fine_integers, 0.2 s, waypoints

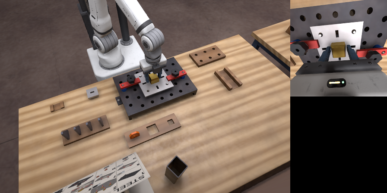R 407 141 866, 0 0 -100, 0 100 0, 54. Base. Camera 909 -76 1522, -53 17 -83, 38 92 -5
40735,14051,86584,-44,-31403,-24,5432,0,0,0

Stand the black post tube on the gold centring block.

40729,13956,88436,-44,-31415,42,5432,0,1,0
